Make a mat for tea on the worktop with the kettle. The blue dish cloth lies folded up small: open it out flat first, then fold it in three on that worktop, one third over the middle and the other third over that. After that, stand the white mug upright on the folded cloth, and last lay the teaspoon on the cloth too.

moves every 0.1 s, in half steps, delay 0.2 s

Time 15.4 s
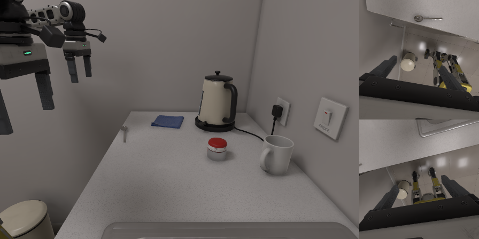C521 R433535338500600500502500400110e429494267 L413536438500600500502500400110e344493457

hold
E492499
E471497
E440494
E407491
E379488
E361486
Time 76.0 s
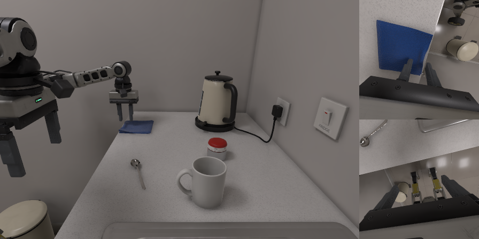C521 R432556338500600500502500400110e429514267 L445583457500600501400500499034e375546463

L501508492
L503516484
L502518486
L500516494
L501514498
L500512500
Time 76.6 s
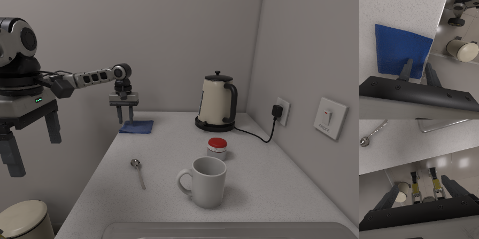C521 R432556338500600500502500400110e429514267 L445586454500600501400500499034e375547463

L500508500
hold
hold
hold
hold
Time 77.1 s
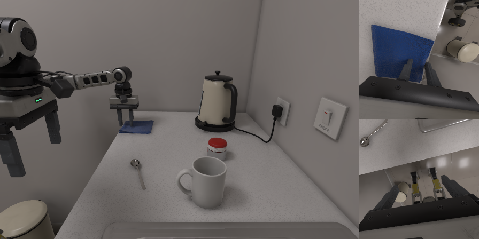C521 R432556338500600500502500400110e429514267 L445589454500600501400500499034e375547463

L500498500500500500495
hold
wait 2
L500500500500500500495
hold
hold
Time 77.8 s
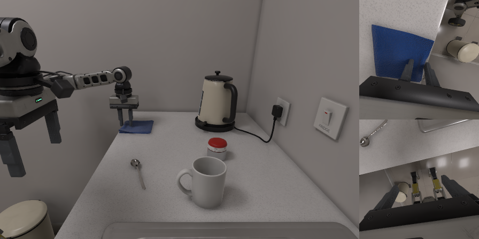C521 R432556338500600500502500400110e429514267 L445588454500600501400500499023e375547463

hold
hold
hold
L499500502
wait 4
L500502500500500500492
hold
hold
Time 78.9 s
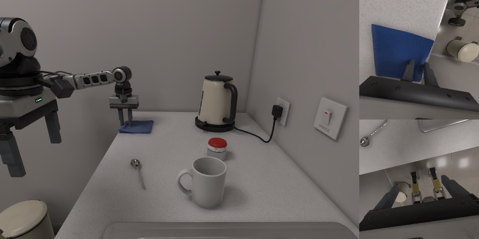C521 R432556338500600500502500400110e429514267 L445588455500600501400500499024e375547463

hold
L500500500500500500493
hold
L500500500500500500495
hold
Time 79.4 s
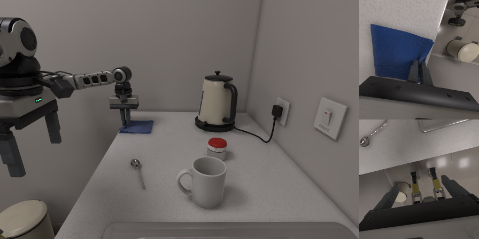C521 R432556338500600500502500400110e429514267 L445589455500600501400500499007e375547463

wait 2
L500498500
L503486499
L506474500
L506468500
L506470500e512494498
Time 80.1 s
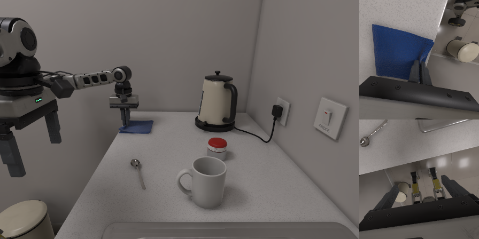C521 R432556338500600500502500400110e429514267 L446586455500600501400500498004e376547462

L504482500e507492499
hold
hold
hold
L496512500
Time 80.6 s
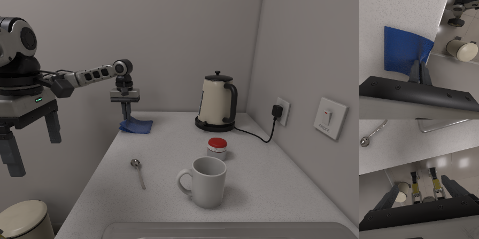C521 R432555338500600500502500400110e429514267 L447581455500600501400500498004e378546462

L494522500
L493526501
L493524501500500500510
L496516500500500500506
hold
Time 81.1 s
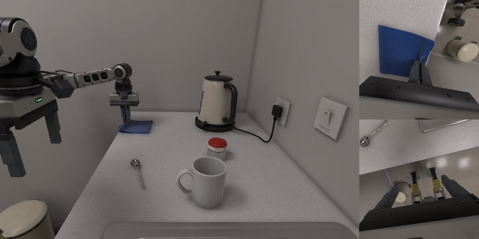C521 R432556338500600500502500400110e429514267 L445587455500600501400500499013e375546463

hold
L500498500500500500511
hold
hold
hold
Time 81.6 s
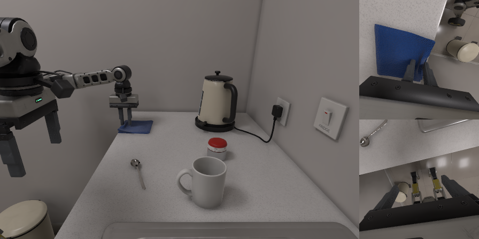C521 R432556338500600500502500400110e429514267 L445587455500600501400500499021e375546463

L500500500500500500511
hold
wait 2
L496502498500500500494
L494502500500500500485
hold
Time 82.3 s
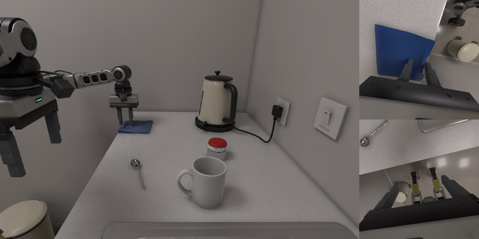C521 R433556338500600500502500400110e429514267 L445587454500600501400500499030e374546463

hold
L500500500500500500492
hold
L500500500500500500495
hold
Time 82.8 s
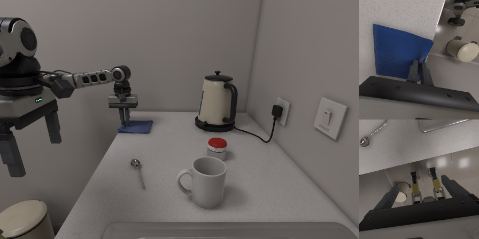C521 R432556338500600500502500400110e429514267 L444587455500600501400500499009e374546463

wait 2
L500498500
L503486499500500500490
L506474500
L506468500
L506470500
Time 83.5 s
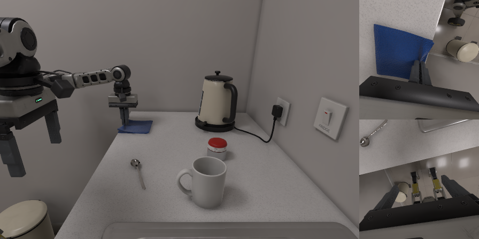C521 R432556338500600500502500400110e429514267 L445585454500600501400500499003e375546463

L504482500
hold
hold
hold
L506484500
L513468499
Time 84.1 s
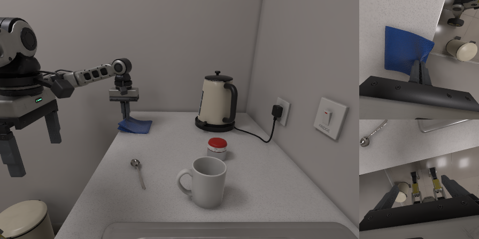C521 R432556338500600500502500400110e429514267 L446580455500600501400500499003e377546462

L516464498
L513470501
L508482501
hold
L500498500
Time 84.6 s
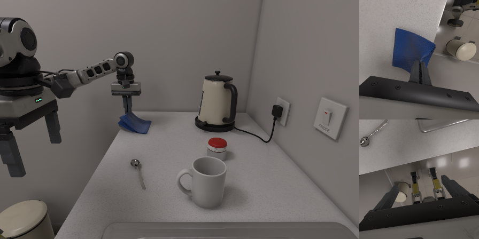C521 R432556338500600500502500400110e429514267 L449573455500600501400500499003e382545461

hold
L498504499
L487522499
L477538499
L476544501
L480544500
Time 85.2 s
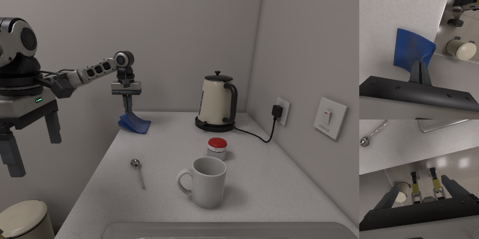C521 R433556338500600500502500400110e429514267 L447576455500600501400500498003e379546462

L487542499
L494536500500500500510
L497520501500500500507
hold
L498500499
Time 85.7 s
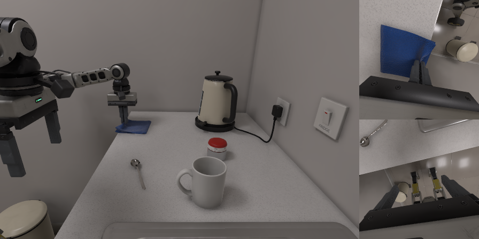C521 R432556338500600500502500400110e429514267 L444587455500600501400500499012e373546463

L500500500500500500510
hold
hold
hold
hold
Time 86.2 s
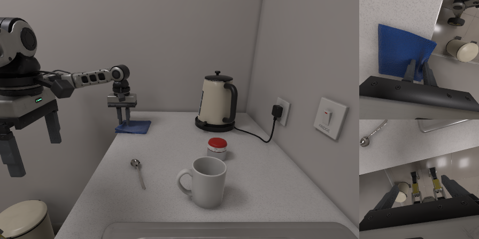C521 R432556338500600500502500400110e429514267 L443587455500600501400500499020e373546463

hold
L500498500
L498496499500500500489
L498496499
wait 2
L500500500500500500495
hold
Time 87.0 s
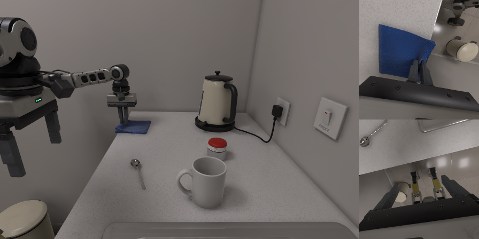C521 R432556338500600500502500400110e429514267 L443586454500600501400500499008e373546463

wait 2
L502498501
L504488502
L506478500
L507474499
L504474500
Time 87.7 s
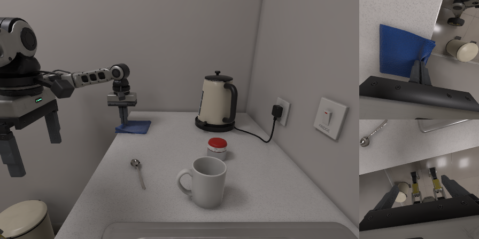C521 R432556338500600500502500400110e429514267 L444584455500600501400500499002e374546463

L503484499
hold
hold
hold
L522476500
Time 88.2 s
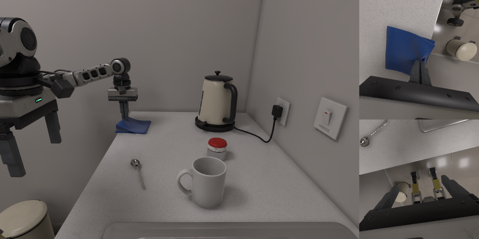C521 R432556338500600500502500400110e429514267 L445580454500600501400500499002e376546462

L547450502
L566444502e581490473
Re500502500 L576450500e584470466
L585456499e581458456
L591466501e581460447
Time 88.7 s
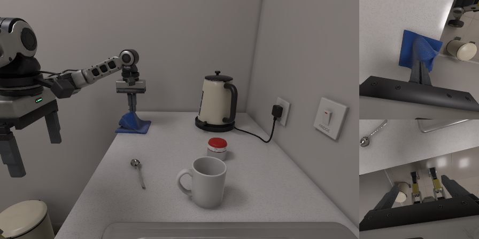C521 R432556338500600500502500400110e429515267 L458569455500600500400500499002e392543457

L596482504502500496500e581468437
L599498503503500493500e578472429
L599516503509500484500e566482437
L597530502514500478500e545494450
L587544504514500471500e525518476
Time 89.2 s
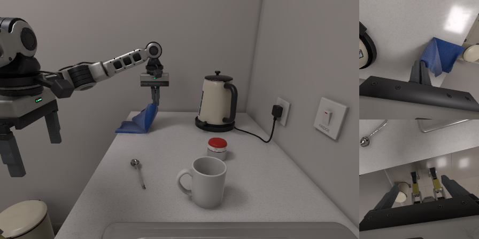C521 R433556338500600500502500400110e429515267 L483566455505600502400505499002e414534440

L578554505513500469500
L561562504512500472500
L547562502510500476500
L536560502509500480500
L528554501505500483511
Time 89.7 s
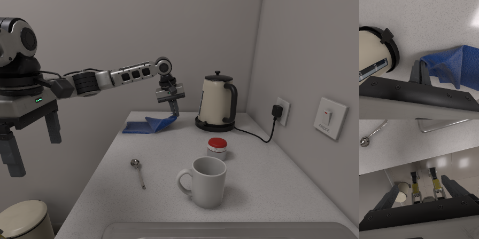C521 R433556338500600500502500400110e429515267 L502580455528595514404529500002e417542437

L517534501
hold
L501500498501500498500
L500500500501500498513
L499500502
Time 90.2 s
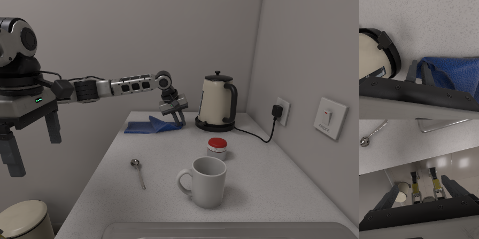C521 R432556338500600500502500400110e429515267 L506587455536592516407536501013e415547438

L502500501
L511496500
L522490499
L518470499
L507452499501500498500
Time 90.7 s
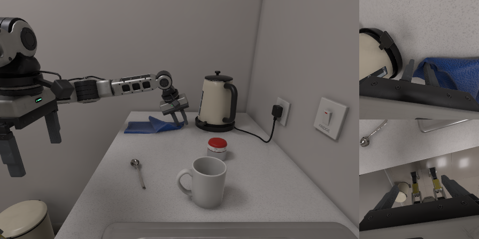C521 R432556338500600500502500400110e429515267 L508586456536592516407536501026e418546435

L502448501
L501456503501500498500
L502476501
L500492500
hold
